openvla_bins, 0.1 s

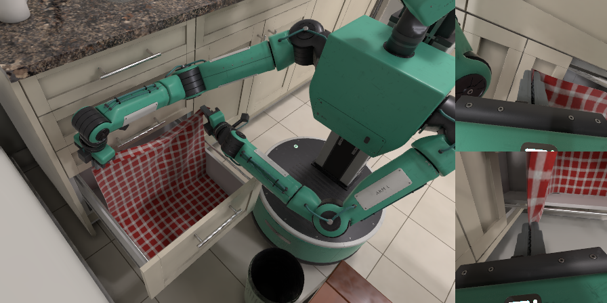R -401 39 941, -28 52 81, 78 62 -12, 2. L -86 -154 1127, -52 -63 58, 13 61 78, 2. Camera 1353, 11 -64 -76

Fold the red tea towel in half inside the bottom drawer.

127 128 131 131 126 132 0 126 128 130 129 133 127 0
